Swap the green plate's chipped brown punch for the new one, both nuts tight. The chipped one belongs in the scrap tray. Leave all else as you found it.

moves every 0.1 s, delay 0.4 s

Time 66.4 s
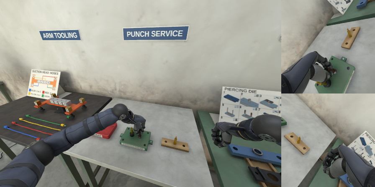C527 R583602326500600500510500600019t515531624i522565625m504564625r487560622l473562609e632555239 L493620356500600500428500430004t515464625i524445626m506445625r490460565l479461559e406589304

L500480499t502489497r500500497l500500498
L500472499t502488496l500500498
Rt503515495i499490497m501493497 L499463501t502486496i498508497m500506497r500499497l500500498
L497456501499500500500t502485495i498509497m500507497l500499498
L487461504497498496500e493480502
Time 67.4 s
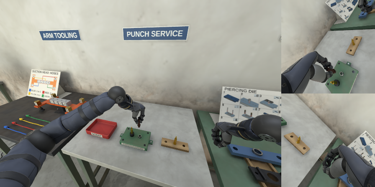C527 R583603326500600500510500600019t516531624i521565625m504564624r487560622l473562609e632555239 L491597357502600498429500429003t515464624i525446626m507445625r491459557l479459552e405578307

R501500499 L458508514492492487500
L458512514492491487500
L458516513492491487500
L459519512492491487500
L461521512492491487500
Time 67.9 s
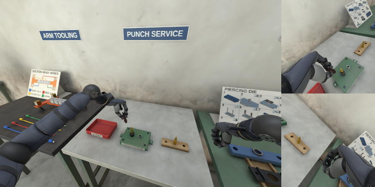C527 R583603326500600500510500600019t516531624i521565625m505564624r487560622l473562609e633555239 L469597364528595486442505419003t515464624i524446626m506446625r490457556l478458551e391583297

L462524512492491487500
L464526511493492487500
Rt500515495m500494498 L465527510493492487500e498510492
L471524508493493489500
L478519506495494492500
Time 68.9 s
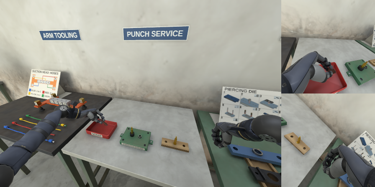C527 R583602326500600500510500600019t515531624i521565625m504564625r487560622l473562609e633555238 L431617376572566479471501404003t515464624i524445626m506446625r490457556l478458551e383595284

hold
Lt503486495m500505497
L501499500
hold
L501499500
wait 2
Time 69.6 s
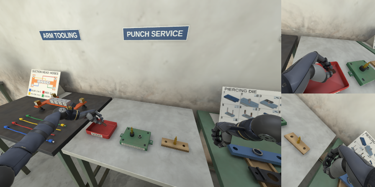C527 R583602326500600500510500600019t515531624i521565625m504564625r487560622l473562609e633555239 L430619376574564479473500404003t515464624i524445626m506446625r490457556l478458551e383595284

L500505500
L500511500
L500517500
L500519500
L499517500
L500512500
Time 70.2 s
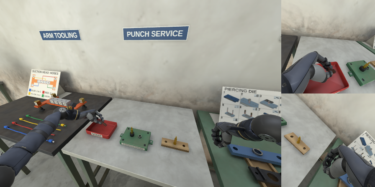C527 R583602326500600500510500600019t515531624i521565625m504564625r487560622l473562609e632555239 L430619376574564479473500404003t515463624i524445626m506445625r490457556l478458551e384596285

L500506500
L500502499
hold
hold
Lt502490497i498508497m500504499
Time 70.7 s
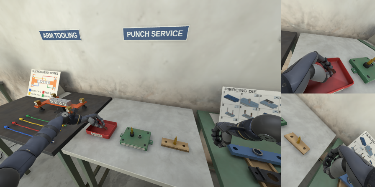C527 R583602326500600500510500600019t515531624i521565625m504564625r487560622l473562609e633555239 L430627377574564479473500404003t515463624i524445626m506445625r490457556l478458551e386599284

Lt501497499i499503499m500501499
Lt500501500i500499500m500499500
L500499500t500502500i500498500m500498500
Rt502515496 Lt500503500i500497500m500497500
Lt500504500i500496500m500496500
Lt500511500i499487499m500487500r500502504l500502504
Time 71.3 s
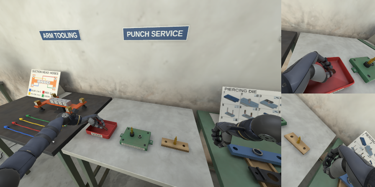C527 R583602326500600500510500600019t515531624i521565625m504564625r487560622l473562609e632555239 L430628376574564479473500404004t515464624i524445626m506445625r490457556l478458551e386599284

Lm500489500r500501503l500501503
Lt500506500i499492499r500502507l501502506
Ll500500503
Lr500500504l500500503
Lr500500502l500500502
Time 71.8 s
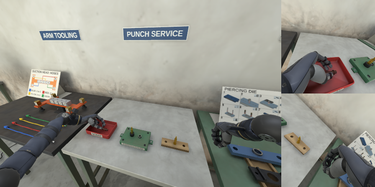C527 R583602326500600500510500600019t516531624i521565625m504564625r487560622l473562609e632555239 L430628376574564479473500404012t515468624i524441626m506441625r490457556l478458551e386599284

Lr500500502
hold
L500498500r500500502l500500501
L500491500
L500481500500501500500
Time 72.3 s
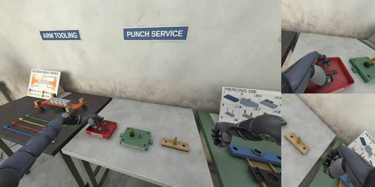C527 R583602326500600500510500600019t516531624i521565625m504564625r487560622l473562609e632555239 L430628376574564479473500404030t515476624i523431625m506431625r490459564l478460558e386599284

L502468500502503502500l501501501
L506457499504505505500
L514454496505507507500e494479506
L524457493506509508500
L536467491507509509500
L545477489507509509500
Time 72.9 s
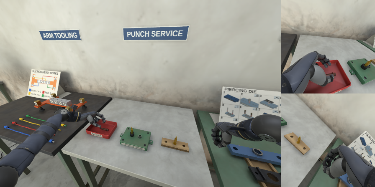C527 R583602326500600500510500600019t516531624i521565625m504564625r487560622l473562609e633555239 L431620376573565478471501404030t515476624i523431625m506431625r490459566l478460559e385596285

L550488487507509508500
L551496487507509508500
L551499487506509508500
L552499486506509508500e516497515
L552500486507509508500e518496516
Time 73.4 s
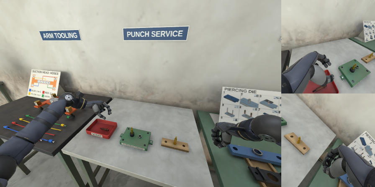C527 R583603326500600500510500600019t516531624i521565625m504564625r487560622l473562609e633555239 L446601373558578477456506410030t515476624i523431625m506431625r490459566l479461560e384588290

L551500486507509508500e522497517
L551500486507509509500e526497518
L551500486507509509500e529495519
L552500486507509508500e531493519
L552500486507509508500
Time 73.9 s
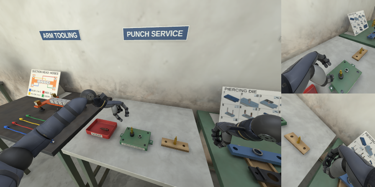C527 R583602326500600500510500600019t516531624i521565625m504564625r487560622l473562609e632555239 L473600365541589479440508420030t515476624i523431625m506431625r490459566l479461560e393587297

L551500485507509508500
L551500486507509508500
L551501486507508509500
L551501486507508509500
L551502485507509508500
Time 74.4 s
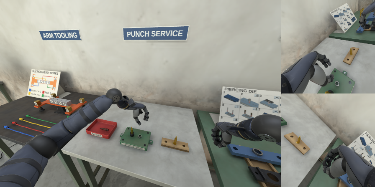C527 R583602326500600500510500600019t516531624i521565625m504564625r487560622l473562609e632555239 L501601358522596486426507433030t515476624i523431625m506431625r490459566l479461560e409584307

L550506485506509507500
L544515487504505505500
L535522491e529503498
L520523495
L508520497
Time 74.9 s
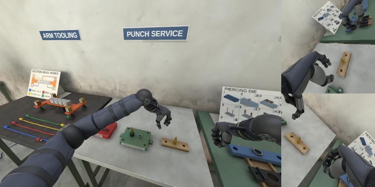C527 R583602326500600500510500600019t516531624i521565625m504564625r487560622l473562609e632555239 L528601350504600496415502447030t515476624i523431625m506431625r490459566l479461560e433579314

L501512499
hold
hold
L501500499
L501501500500501500500
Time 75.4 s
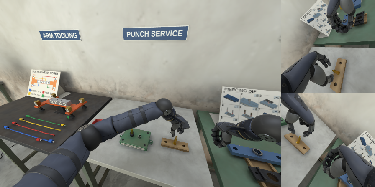C527 R583603326500600500510500600019t516531624i521565625m504564625r487560622l473562609e632555239 L544612346500600499413499451030t515476624i523431625m506431625r490459566l479461560e447581313

L500506501
L500513502
L500521502
L500525501
L500521501
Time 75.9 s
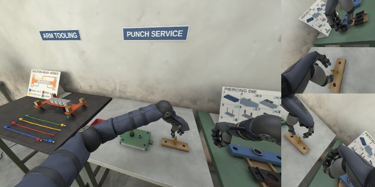C527 R583602326500600500510500600019t516531624i521565625m504564625r487560622l473562609e632555239 L544613346500600500413500451030t515476624i523431625m506431625r490459566l479461560e447581313

L500515500
L500507500
hold
L500500500
hold
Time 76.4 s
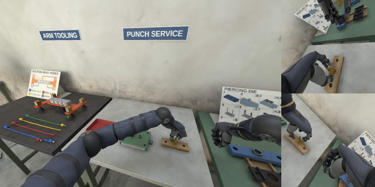C527 R583602326500600500510500600019t516531624i521565625m504564625r487560622l473562609e632555239 L544623347500600499413499451030t515476624i523431625m506431625r490459566l479461560e447587312

Lt500496500i500503500m500503500
Lt500495500i500504500m500504500
Lt500495500
Lt500495500i500504500m500504500
Lt500496500i500504500m500504500
Lt500496500i500504500m500504500
Lt500496500i500504500m500504500
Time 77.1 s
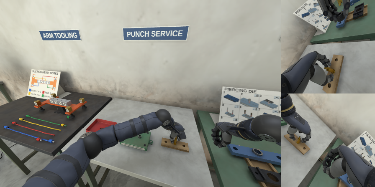C527 R583602326500600500510500600019t516531624i521565625m504564625r487560622l473562609e632555239 L544625347500600500413500451025t515473624i523433625m506433625r490459566l479461560e447588311

Lt500496500i500504500m500504500
Lt500496500i500504500m500504500
Lt500496500i500504500m500504500
Lt500500499i500505500m500504500
Lt500499500i500501500m501500500
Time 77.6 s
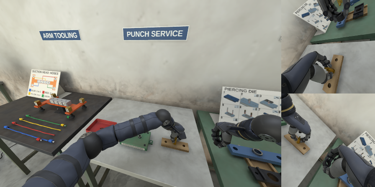C527 R583602326500600500510500600019t516531624i521565625m504564625r487560622l473562609e632555239 L544625347500600499413500451013t515467624i523439625m506439625r490459566l479461560e447588311

Rt500515495 Lt501493498i500502499m500501499r500500499l500500499
Lt501486496i499503498m500503498r500500497l500500497
Lt502484494i499506497m499506497l501500497
L500496500t501486495r500500497
L500492500i498508497m500507497r500500497l501499497
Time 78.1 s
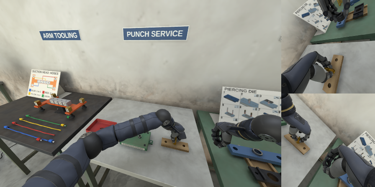C527 R583602326500600500510500600019t516531624i521565625m504564625r487560622l473562609e632555239 L544625347500600500413500451007t515466625i524443626m506443625r490459566l479461560e447588311

L500488500t501489496
L499485500r500500497
L496478500r500500497l500500498
L491472501500499500500
L478471504500496500500r500499497l500500498e481486505
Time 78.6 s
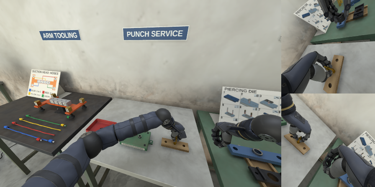C527 R583602326500600500510500600019t515531624i521565625m504564625r487560622l473562609e632555239 L544624347500600499413500451003t515461624i524442625m506443625r490459563l479461556e447587311

L465474506500493500500e470486505
Rt502515495 L455482508500492500500
L450490509500492500500r499499498l500499499
L449497509500492500500
L449500509500492500500
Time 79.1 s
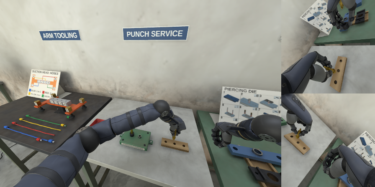C527 R583603326500600500510500600019t515531624i521565625m504564625r487560622l473562609e632555239 L539612348500600500414500449004t515461624i524442625m506443625r490459559l479460553e443581313

L450502509499492501500
L452504508499492501500r500499499l500499499
L459509507500495500500
L469514506500498500500
L483516503e486503493
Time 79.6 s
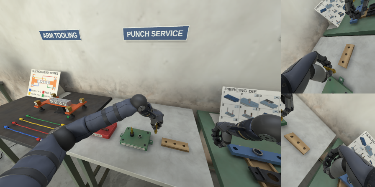C527 R583602326500600500510500600019t515531624i521565625m504564625r487560622l473562609e632555239 L513607352501600501423501436004t515461624i524442625m506443625r490458556l479459551e421581312

L493514501
L498508500
hold
hold
L500502500
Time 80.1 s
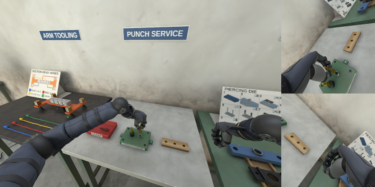C527 R583602326500600500510500600019t515531624i521565625m504564625r487560622l473562609e633555239 L494612356500600500428500430004t515461624i524442625m506443625r490457555l478458550e406584306

L501504500
L501504500
L500503500
L500504500
L500505500
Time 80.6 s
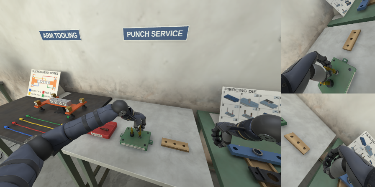C527 R583602326500600500510500600019t515531624i521565625m504564625r487560622l473562609e632555239 L494615356500600500428500430004t515461624i524442625m506443625r490457555l478458550e405584305

L500503499
hold
hold
L500500500
hold
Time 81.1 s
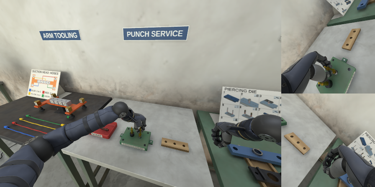C527 R583602326500600500510500600019t515531624i521565625m504564625r487560622l473562609e632555239 L494618356500600500428500430004t515461624i524442625m506443625r490457555l478458550e406586305

hold
Rt503515496m500493497 L500502500
L500504500
L500505500
L500504500
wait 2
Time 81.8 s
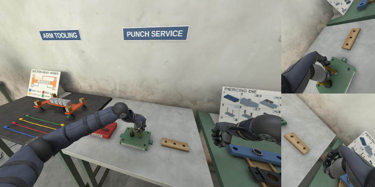C527 R583602326500600500510500600019t516530624i521565625m504564624r487560622l473562609e632555239 L494618356500600500428500430004t515461624i524442625m506443625r490457555l478458550e405586305

Rt500515495 L500501500t501491497i499506498m500505497
Lt500497499i500502499m500502499
Lt500501500i500499500m500499500
Lt500502500i500497500m500498500
Lt500503500i499496500m500496500
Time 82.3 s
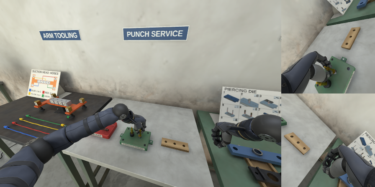C527 R583602326500600500510500600019t517530624i521565625m504563624r487560622l473562609e632555239 L494620356500600500428500430004t515462624i524442625m506443625r490457555l478458550e405587305

Lt500504500i500496500m500495500
Lt500513500i500488500m500487500r500501504l500502504
Lt500515500i500488500m500486500l500501503
Li500490500r500502507l501502506
Lr500501503l501501502
